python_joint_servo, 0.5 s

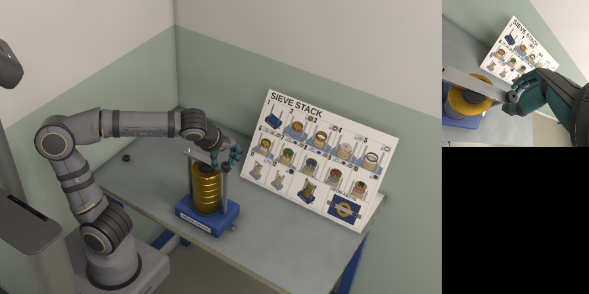R joints 82 -32 37 121 40 55 -38, 373 -141 246, -1 1 -100, 94 -34 -1, 35, tips 13 16 104, 17 64 105, 4 63 106. Torso joints 427. Base. Camera -506 -713 1207, 63 42 -65, 56 -83 1
arm.servo_j([1.424, -0.552, 0.644, 2.107, 0.701, 0.965, -0.659])
arm.gripper.move(0.035)
arm.move_thumb(0.013, 0.016, 0.104)
arm.move_index(0.017, 0.064, 0.105)
arm.move_middle(0.004, 0.063, 0.106)
torso.move(0.427)
base.move(0.000, 0.000, 0.000)

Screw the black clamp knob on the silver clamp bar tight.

arm.servo_j([1.127, 0.068, 0.419, 1.670, 0.607, 1.545, -1.805])
arm.gripper.move(0.034)
arm.move_thumb(0.012, 0.016, 0.104)
arm.move_index(0.017, 0.061, 0.105)
arm.move_middle(0.004, 0.062, 0.106)
